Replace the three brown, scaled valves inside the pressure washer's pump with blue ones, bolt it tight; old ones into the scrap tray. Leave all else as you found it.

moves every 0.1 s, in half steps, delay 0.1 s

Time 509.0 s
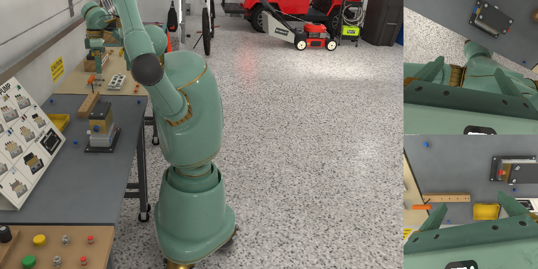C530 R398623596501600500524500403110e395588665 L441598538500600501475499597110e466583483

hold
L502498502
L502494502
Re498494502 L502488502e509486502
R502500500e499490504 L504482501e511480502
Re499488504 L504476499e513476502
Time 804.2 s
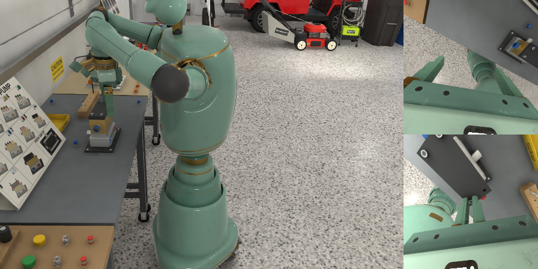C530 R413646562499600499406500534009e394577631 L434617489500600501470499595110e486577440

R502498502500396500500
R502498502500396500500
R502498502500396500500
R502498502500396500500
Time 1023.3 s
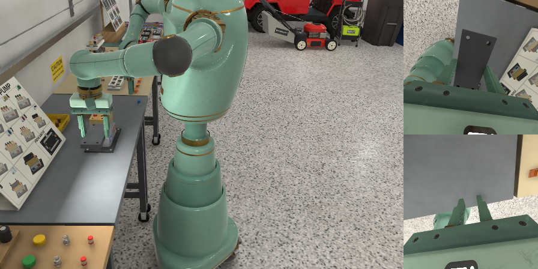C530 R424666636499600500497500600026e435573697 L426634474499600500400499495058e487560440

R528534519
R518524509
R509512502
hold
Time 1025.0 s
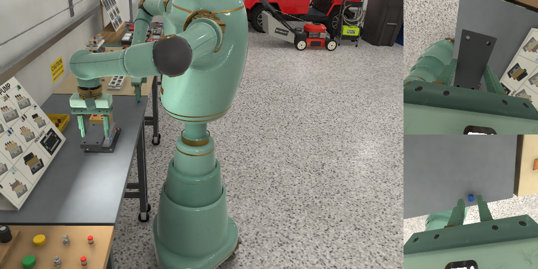C530 R430675641499600500497500600024e437577698 L426634474499600500400499495058e487560440

R502508498
R502506500
R500506502
R500506502
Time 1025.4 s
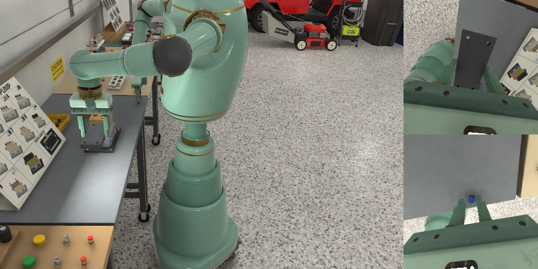C530 R430677640499600500496500600024e436578697 L426634474499600500400499495058e487560440

hold
hold
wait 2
R500500500500500500483
hold
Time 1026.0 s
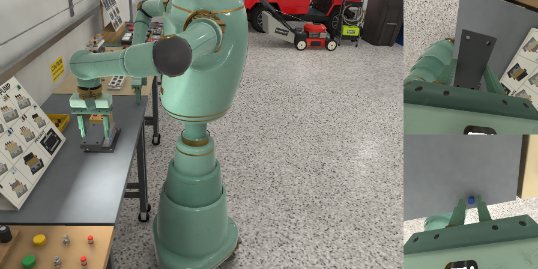C530 R430678640499600500496500600024e435578697 L426634474499600500400499495058e487560440

hold
hold
R502500500
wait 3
R500490500
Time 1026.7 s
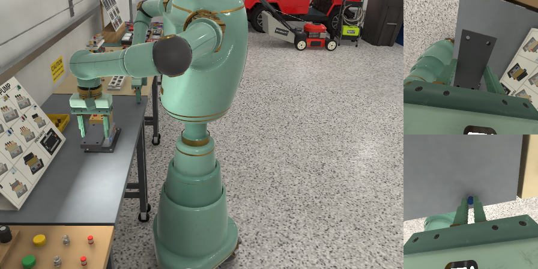C530 R430678640499600500496500600013e435578697 L426634474499600500400499495058e487560440

R500476500
R498456498
R494442489
R485442472
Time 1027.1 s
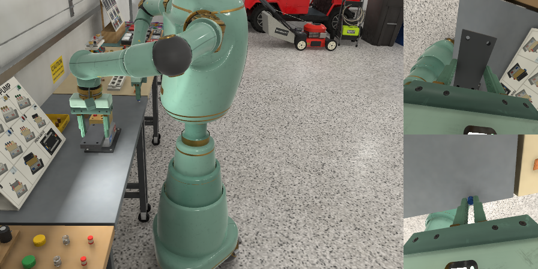C530 R429673640499600500496500600013e437576698 L426634474499600500400499495058e487560440

R475446456
R472452448
R470456447
R469454445
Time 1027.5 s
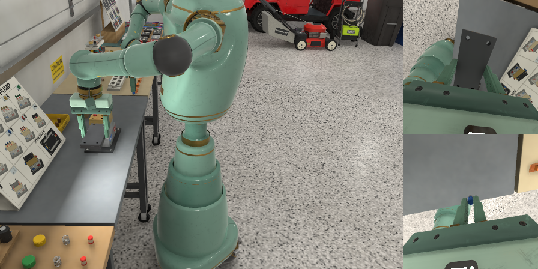C530 R425661631499600500496500600013e433573696 L426634474499600500400499495058e487560440

R471454442e449484459
R471456442e449482455
R472458440
R478464435
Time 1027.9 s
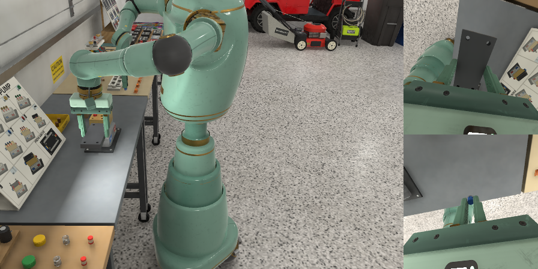C530 R418651619499600500496500600013e422571687 L426634474499600500400499495058e486560440

R481470432
R486476427
R487476423
R486478425
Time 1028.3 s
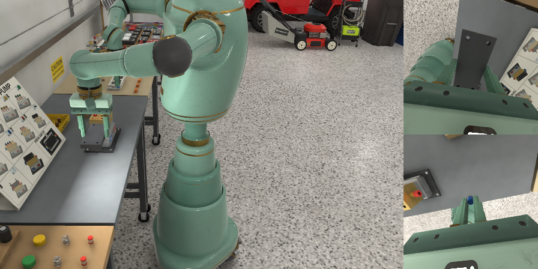C530 R413644604499600501496499600013e411569673 L426634474499600500400499495058e487560440

R484482428
R486482427
R490482425
R496488423
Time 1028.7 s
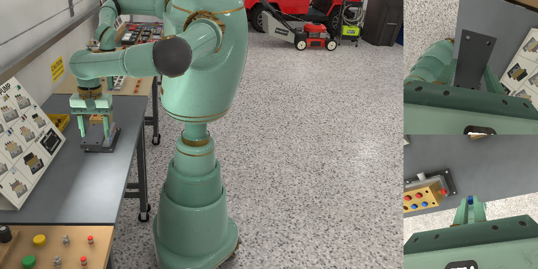C530 R410640587499600501496499600013e404569657 L426634474499600500400499495058e487560440

R500496423e484498426
R504500424
R508502425
R510502425
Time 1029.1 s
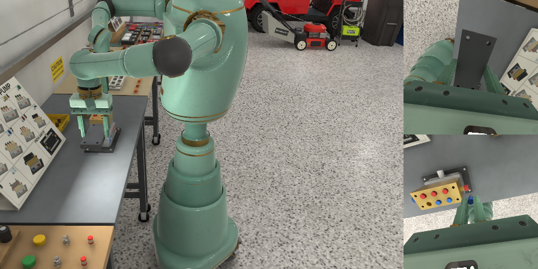C530 R409639570500600501496499600013e400568640 L426634474499600500400499495058e487560440

R509502421
R509502419498502500500
R511502420
R509506429
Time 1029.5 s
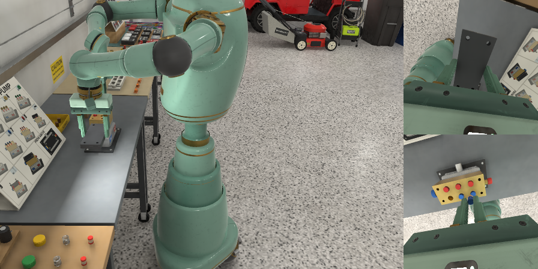C530 R411639553500600501497499600013e400570623 L426634474499600500400499495058e487560440

R506512444
R502516469
R500518492
R500514502
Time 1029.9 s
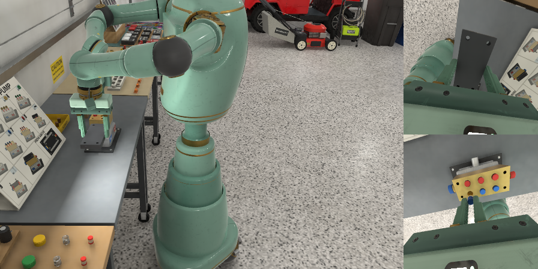C530 R413642540500600500497500600013e403573611 L426634474499600500400499495058e487560440

R500508502
hold
hold
hold
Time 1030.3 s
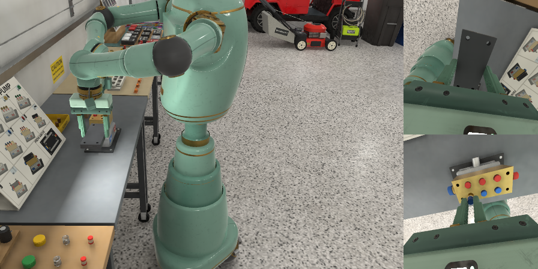C530 R413644540499600500497500600013e403574611 L426634474499600500400499495058e487560440

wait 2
R500504502
R500506502
R500506502
R500506502
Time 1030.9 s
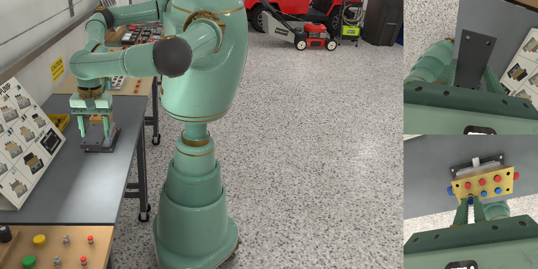C530 R413645541499600500497500600013e403575611 L426634474499600500400499495058e487560440

hold
R500502500
R500500500
hold
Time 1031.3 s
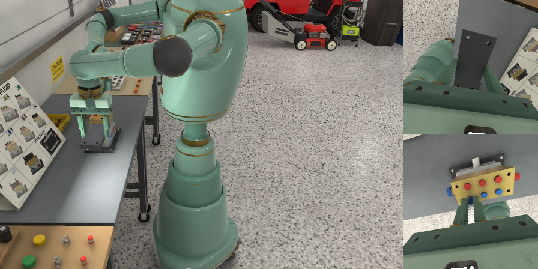C530 R412646541499600500497500600013e403575611 L426634474499600500400499495058e487560440

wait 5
R502498500
hold
hold
hold
hold
R502500502
R502502502
R500502500
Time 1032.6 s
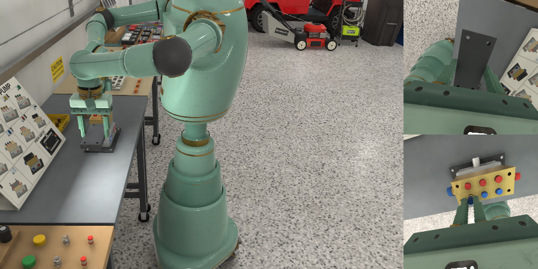C530 R413646540499600500497500600013e403575611 L426634474499600500400499495058e487560440

R498502500
R500502500
R500502502
R500502502
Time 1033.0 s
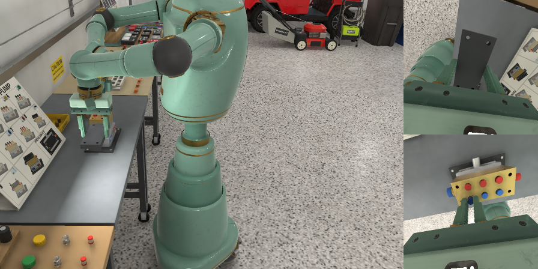C530 R412646540499600500497500600013e403576611 L426634474499600500400499495058e487560440

R500502500
R502502500
R502502500
R502504500
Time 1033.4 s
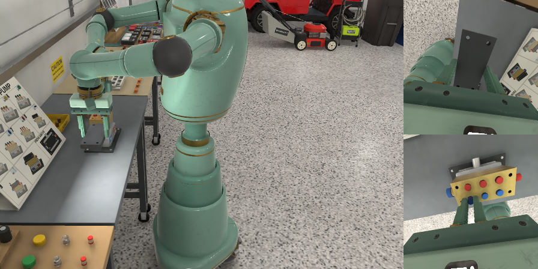C530 R412647540499600500497500600013e403576611 L426634474499600500400499495058e487560440

R502504500
R500504500
R500504500
R500504500
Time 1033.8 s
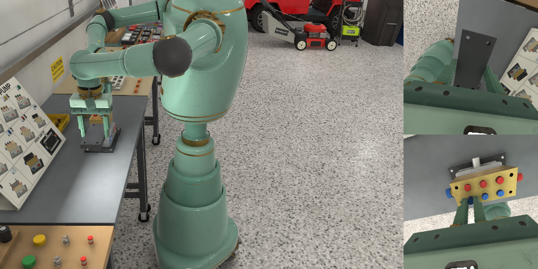C530 R412648540499600500497500600013e404576610 L426634474499600500400499495058e487560440

R500504500
R500504500
R502504500
R502504500
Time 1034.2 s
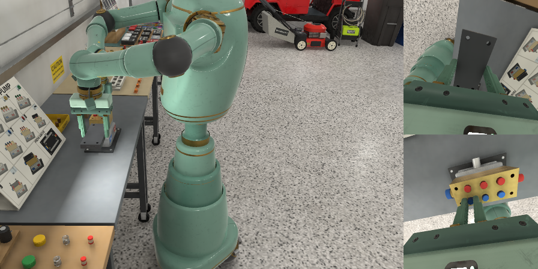C530 R412649540499600500497500600013e404577610 L426634474499600500400499495058e487560440

R502504500
R500504500
hold
R500500500
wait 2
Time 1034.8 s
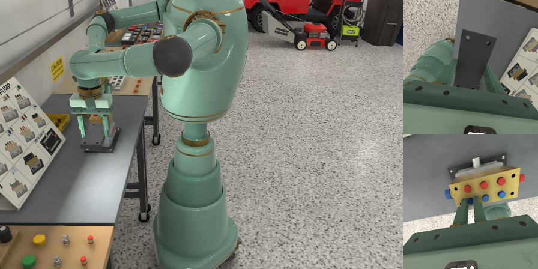C530 R412650540499600500497500600013e404577610 L426634474499600500400499495058e487560440

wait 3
R500500500500500500515
R500500500500500500508
hold
hold
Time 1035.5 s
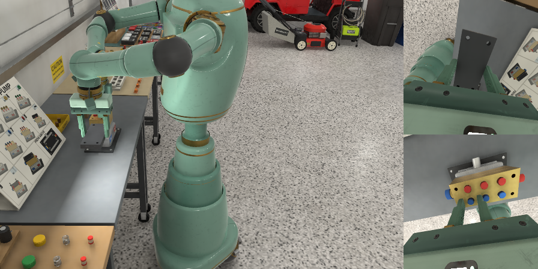C530 R412650540500600500497500600028e404578610 L426634474499600500400499495058e487560440

hold
hold
R502498500
R500492500
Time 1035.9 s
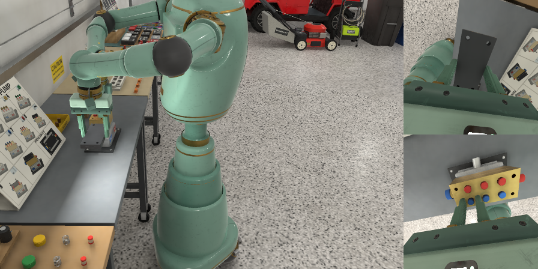C530 R412650540500600500497500600021e404578610 L426634474499600500400499495058e487560440

R500486502
R499478506
R500470512
R500472522
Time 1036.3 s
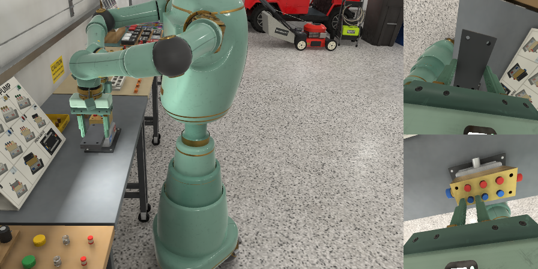C530 R412647541500600500497500600021e403576611 L426634474499600500400499495058e487560440

R500480533
R500486541500498500500
R498488543
R500488543
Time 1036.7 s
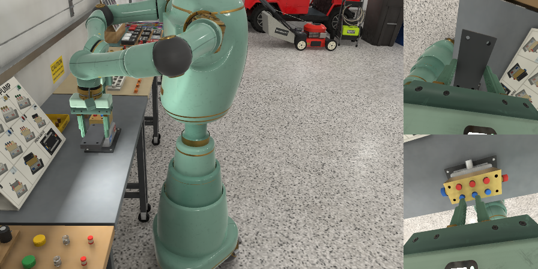C530 R412642547499600500497500600021e401572618 L426634474499600500400499495058e487560440

R502488540500500500500
R500490531
R499494518
R502496510
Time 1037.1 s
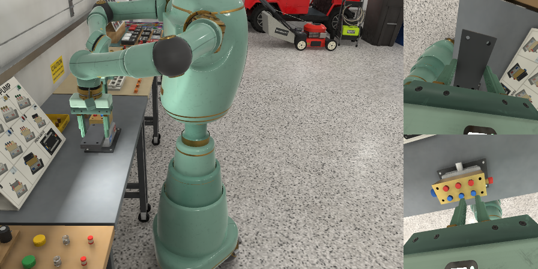C530 R412640555499600499496501600021e400571626 L426634474499600500400499495058e487560440

R501498504
hold
hold
R497500507500496500504 L500498508
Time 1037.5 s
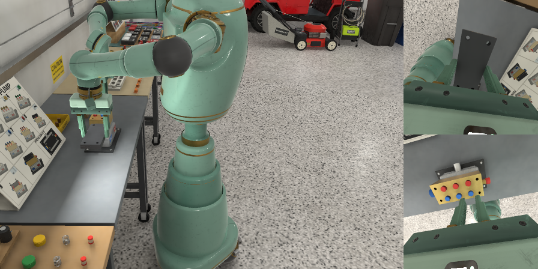C530 R412639557499600500496500600021e400570627 L426634474499600500400499495058e487560440

R492502512500490500500 L497498519
R482502524500482500497 L495500536
R476502533500474500500 L491500549
R473502538500470500500 L488500555
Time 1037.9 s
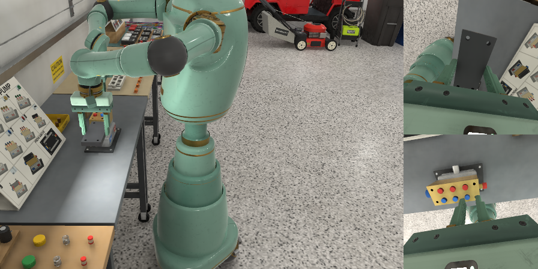C530 R409640560499600500486500599022e400569630 L425635480499600500400499495058e484560441

R469502539500468500500 L486500556
R469502539500468500500 L486500558
R469502539500468500500 L489500559
R469504540500468500500 L489500559
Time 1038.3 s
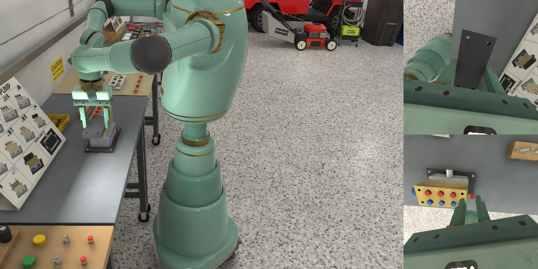C530 R402641569500600499462500593022e400567638 L422635492499600500400499495058e474561445

R467502541500470500500 L486500558
R467502541500470502500 L486500558
R469502540500468502500 L488502557
R471502540500468500500 L488502555
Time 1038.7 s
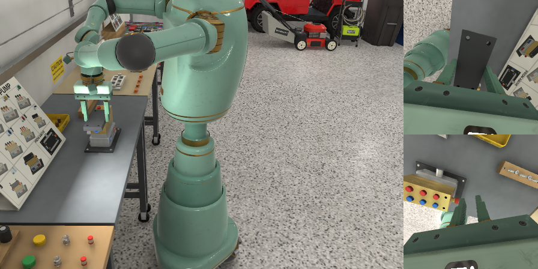C530 R395641577499600499441500581022e401565646 L419636505499600500400499495058e464561450

R471504542500470500500 L488502555
R471504540500470500500 L488500557
R473504538500468500500 L488500557
R474506535500468500500 L488502557
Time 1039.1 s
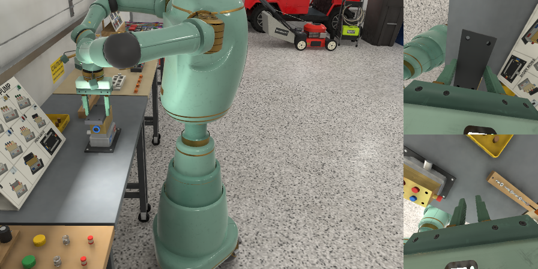C530 R388642586500600499424500565022e402563653 L416637517499600500400499495058e455563458

R473508531500470502500 L490502557
R477512527500470502500 L490500557
R482516522500468500500 L488498557
R481518520502468500500 L488498557
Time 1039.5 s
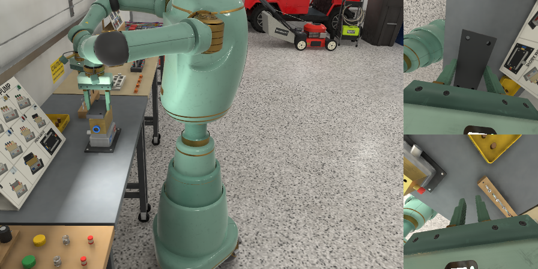C530 R383645593499600499410500544022e403563657 L414637530499600500400499495058e446564467

R479518520500468500500 L488498555
R479516520500468500500 L488502555
R482516522500470500500 L490510553
R480516522500470500500 L490520545
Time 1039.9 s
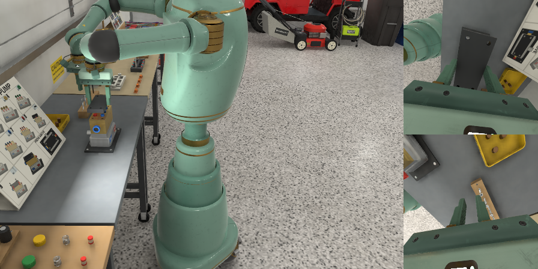C530 R378649597500600499402500521022e404564658 L411638542499600500400499495058e440566477

R479518520500470502500 L492528534
R483524517500474502500 L495528519
R488528512500480500500 L497520507
R495528507500488500500 L500510500
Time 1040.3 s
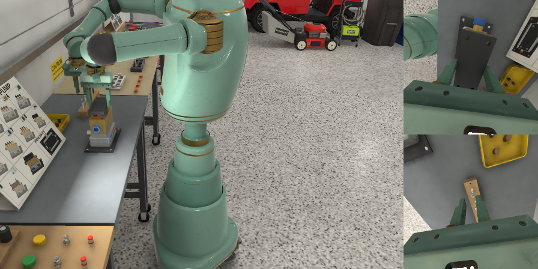C530 R374654602500600499400500500022e404566659 L409644549499600500400499495058e436570484

R498524502
R500512500 L502496500
hold
hold
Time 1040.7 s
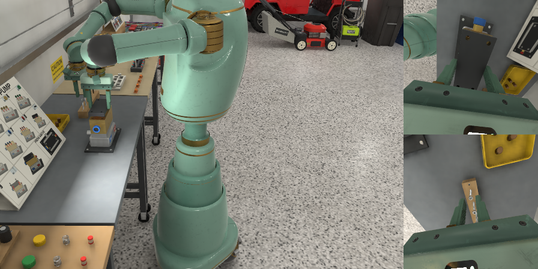C530 R373658602500600499400500496022e404569658 L409645549499600500400499495058e436571484

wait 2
L500500500
L502504500
L502504500
L502502500
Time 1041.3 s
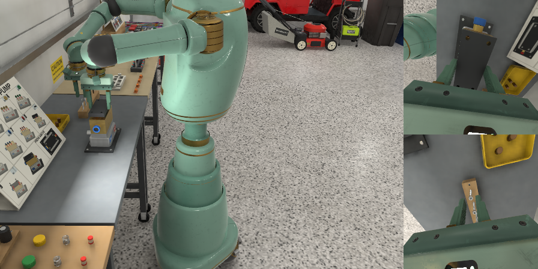C530 R373658602500600499400500497022e404569658 L409646548499600500400499495058e436571484

hold
L500500502
L500500502
hold
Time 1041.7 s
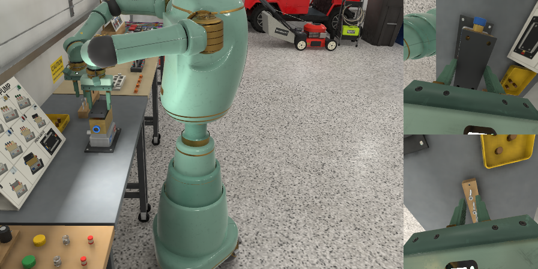C530 R373658602500600499400500497022e404569658 L409647549499600500400499495058e436572484

hold
L504498497
hold
hold
hold
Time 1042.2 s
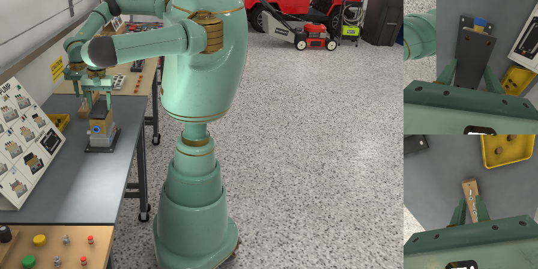C530 R373658602500600499400500497022e404569658 L409647548499600500400499495058e436572484

hold
L502500502
hold
L500500500
L500502500
hold
